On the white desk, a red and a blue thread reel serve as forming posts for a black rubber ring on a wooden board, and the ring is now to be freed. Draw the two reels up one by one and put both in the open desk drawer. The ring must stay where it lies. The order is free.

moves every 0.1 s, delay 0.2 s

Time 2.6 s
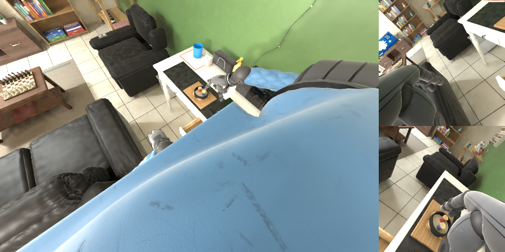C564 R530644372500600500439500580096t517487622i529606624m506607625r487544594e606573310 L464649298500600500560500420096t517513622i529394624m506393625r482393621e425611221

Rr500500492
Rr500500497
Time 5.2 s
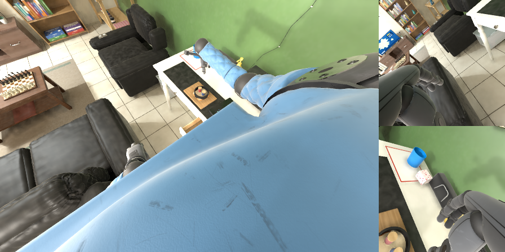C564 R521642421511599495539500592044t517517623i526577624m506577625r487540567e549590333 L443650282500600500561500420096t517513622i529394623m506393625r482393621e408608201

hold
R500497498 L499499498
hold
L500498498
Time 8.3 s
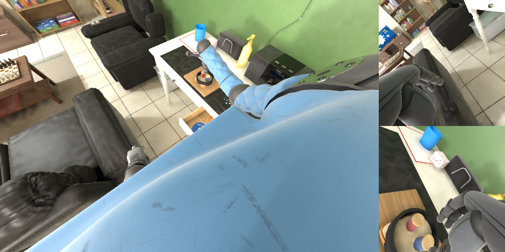C564 R523642417511599495539500592044t517517623i526577624m506577625r487540567e544596326 L445649278500600500561500420096t517513622i529394623m506393625r482393621e441616183

hold
R501509497
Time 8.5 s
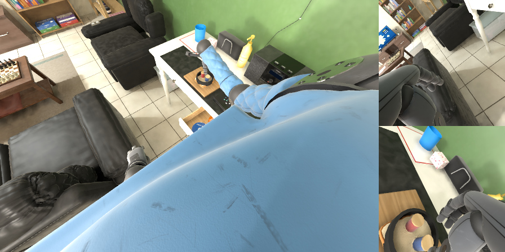C564 R523642418511599495539500592044t517517623i526577624m506577625r487540567e544596326 L445649278500600500561500420096t517513622i529394623m506393625r482393621e441616183

R503520496
R503523497
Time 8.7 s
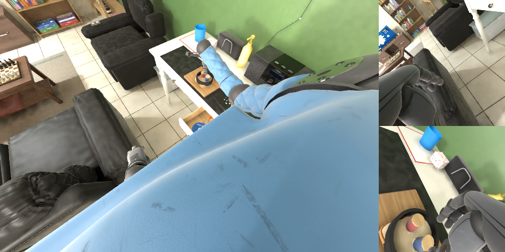C564 R523644417511599495539500592044t517517623i526577624m506577625r487540567e544597326 L445649278500600500561500420096t517513622i529394623m506393625r482393621e441616183

R503519499
R502516499
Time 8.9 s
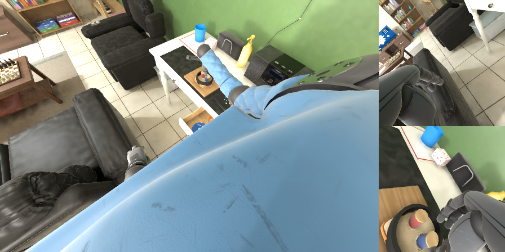C564 R524649417512599495539500592044t517517623i526577624m506577625r487540567e544597325 L445649278500600500561500420096t517513622i529394623m506393625r482393621e441616183

R500513498
R499507498
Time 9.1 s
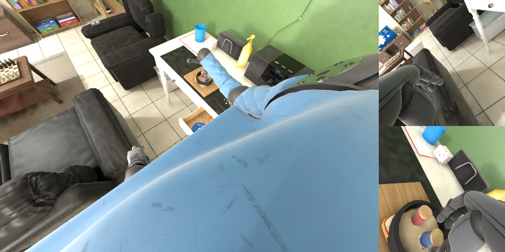C564 R525653417511599495539500592044t517517623i526577624m506577625r487540567e544597325 L445649278500600500561500420096t517513622i529394623m506393625r482393621e441616183

R500501499
hold
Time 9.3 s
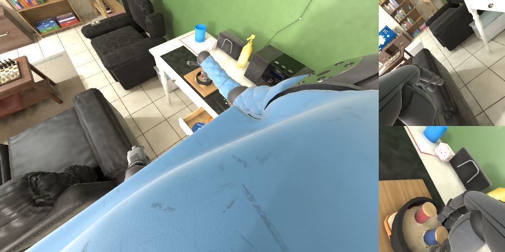C564 R525655417511599495539500592044t517517623i526577624m506577625r487540567e543598325 L445649278500600500561500420096t517513622i529394623m506393625r482393621e441616183

hold
Rt500505500i500496500m500495500
hold
Rt500505500i500496500m500495500
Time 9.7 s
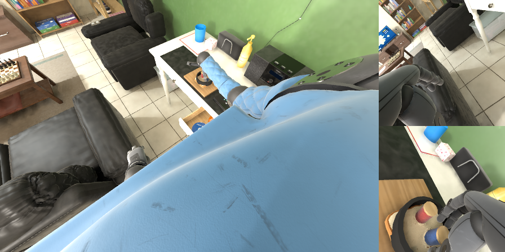C564 R525655417511599495539500592043t517517623i526576624m506576625r487540567e543597325 L445649278500600500561500420096t517513622i529394623m506393625r482393621e441616183

Rt500504500i500496500m500495500
Rt500503500i500496500m500495500
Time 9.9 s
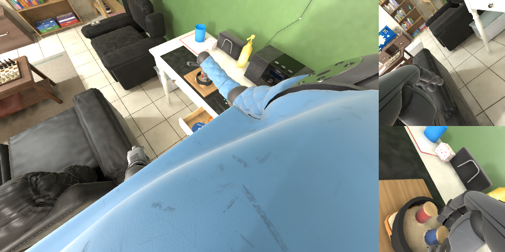C564 R525655417511599495539500592036t517521623i526574624m506573625r487540567e543597325 L445649278500600500561500420096t517513622i529394623m506393625r482393621e441616183

Rt500503500i500496500m500495500
Rt500503500i500496500m500495500
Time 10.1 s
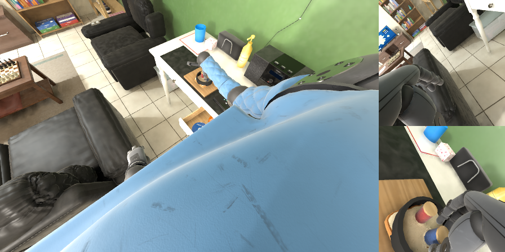C564 R525655417511599495539500592032t517522623i526572624m506570625r487540567e543597325 L445649278500600500561500420096t517513622i529394623m506393625r482393621e441616183

Rt500504500i500496500m500495500
Rt500504500i500496500m500495500
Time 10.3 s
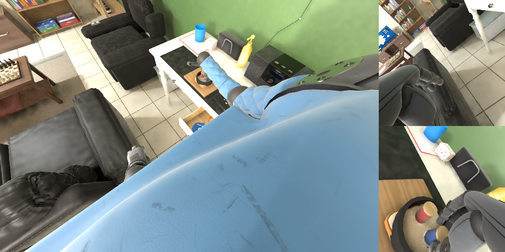C564 R525655417511599495539500592028t517524623i526569624m506567625r487540567e543597325 L445649278500600500561500420096t517513622i529394623m506393625r482393621e441616183

Rt500499500i500496500m500500499
R500497498i500496500m500500499
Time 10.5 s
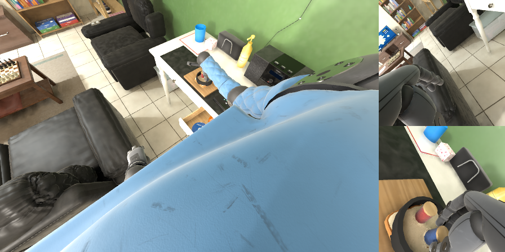C564 R525655417511599495539500592024t517525624i525567624m506565625r487540567e543597325 L445649278500600500561500420096t517513622i529394623m506393625r482393621e441616183

Ri500496500
R500496498t500506499i500501500m500497500
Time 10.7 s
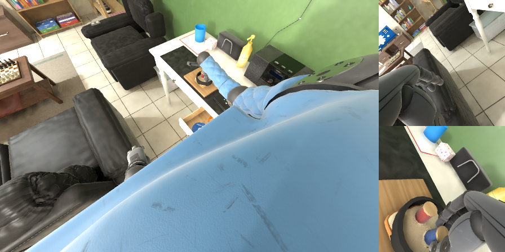C564 R525655417511599495539500592024t517524624i525565624m506565625r487540567e543598325 L445649278500600500561500420096t517513622i529394623m506393625r482393621e441616183

R500494499t501511498i500500499m500495499r500500498
R500494499t500509498m500496499r500500497
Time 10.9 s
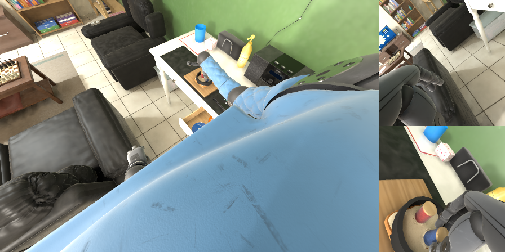C564 R525655417511599495539500592024t517523624i525563625m506565624r487540567e543598325 L445649278500600500561500420096t517513622i529394623m506393625r482393621e441616183

R500494499i500498499m500495498
R500495498t500507499i500497500m500494498r500500497
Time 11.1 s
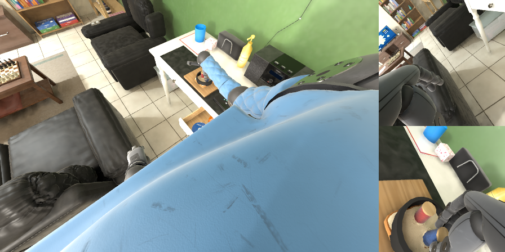C564 R525654417511599495539500592022t517526623i525565624m506565625r487540566e543598325 L445649278500600500561500420096t517513622i529394623m506393625r482393621e441616183

R500495497t500508499r500500497
R499495498
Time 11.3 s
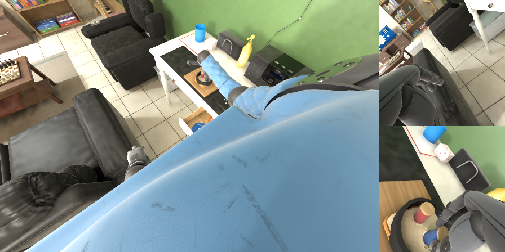C564 R525653417511599495539500592022t517527623i525564624m506565625r487540564e544598325 L445649278500600500561500420096t517513622i529394623m506393625r482393621e441616183

R499494499t500509498i500497499m500494498r500500497
R499494499
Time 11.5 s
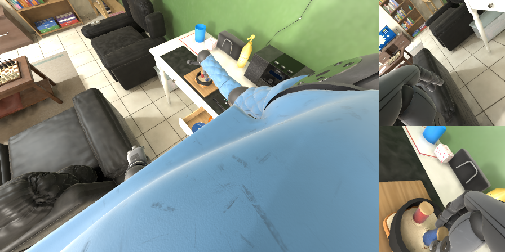C564 R525653417511599495539500592021t517527624i525564624m506565625r487540562e544598325 L445649278500600500561500420096t517513622i529394623m506393625r482393621e441616183

R500495498r500500497
R500495498t501510497m500493497
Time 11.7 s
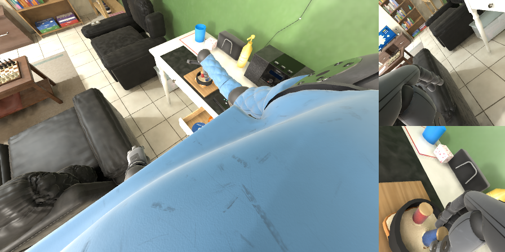C564 R525652417512599495539500592021t517527624i525564624m506565625r487540560e544598325 L445649278500600500561500420096t517513622i529394623m506393625r482393621e441616183

R500494498r500501498
R500494498
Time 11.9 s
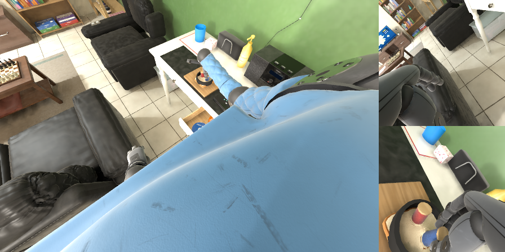C564 R525651416512599495539500592021t517527624i525564624m506565625r487540559e544598324 L445649278500600500561500420096t517513622i529394623m506393625r482393621e441616183

R500493498
R500491499t500511497i500496499m500493497r500501499
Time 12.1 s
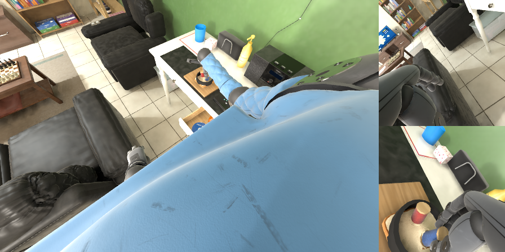C564 R525650416512599495539500592021t517527623i525564624m506565625r487541558e545598324 L445649278500600500561500420096t517513622i529394623m506393625r482393621e441616183

R500490500t500512497m500492497
R500489499r500501499
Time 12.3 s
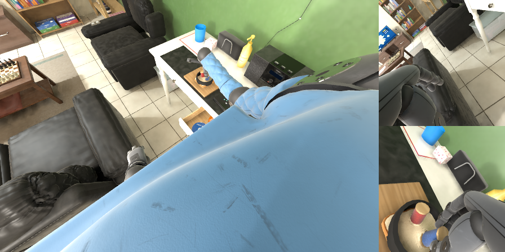C564 R525649416511599495539500592021t517527623i525564624m506565625r487541557e545598324 L445649278500600500561500420096t517513622i529394623m506393625r482393621e441616183

R500486499
R500485499r500501500
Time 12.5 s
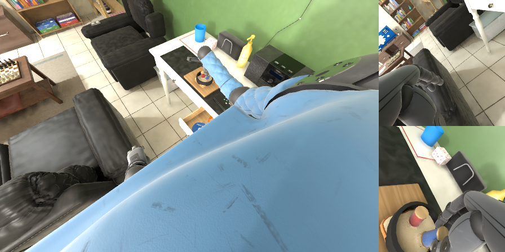C564 R525647417511599495539500592020t517527623i525563624m506565624r487542557e545598325 L445649278500600500561500420096t517513622i529394623m506393625r482393621e441616183

R500485499
R500487499
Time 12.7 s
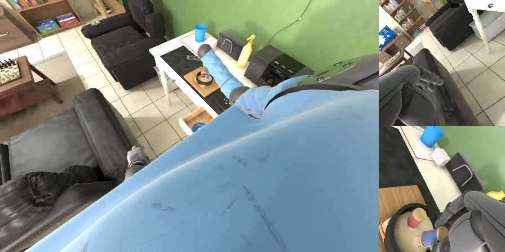C564 R525644417511599495539500592020t517527623i525563624m506565624r486542556e545598325 L445649278500600500561500420096t517513622i529394623m506393625r482393621e441616183

R501490499
R501494499
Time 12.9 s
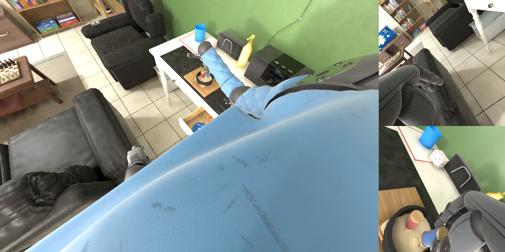C564 R525642417511599495539500592020t517527623i525563624m506565624r486543557e546597325 L445649278500600500561500420096t517513622i529394623m506393625r482393621e441616183

hold
hold
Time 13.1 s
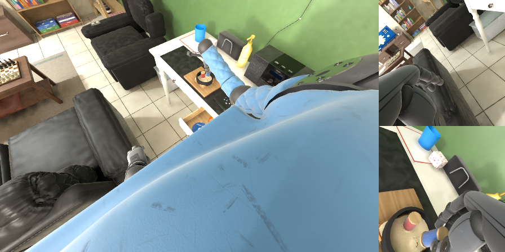C564 R525640417511599496539500592020t517527623i525563624m506565624r486543557e546597325 L445649278500600500561500420096t517513622i529394623m506393625r482393621e441616183

R500495487
R501494475
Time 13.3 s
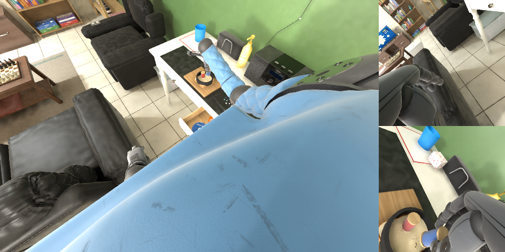C564 R525640417511599495539500592020t517527623i525563624m506565624r486543557e546597325 L445649278500600500561500420096t517513622i529394623m506393625r482393621e441616183

R501498462500500499500
R502503452499500499500
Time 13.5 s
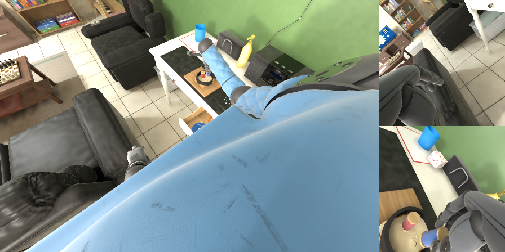C564 R525639411511599496539500592020t517527623i525563624m506565624r486543557e548600322 L445649278500600500561500420096t517513622i529394623m506393625r482393621e441616183

R502506445499500499500
R502506443499501498500
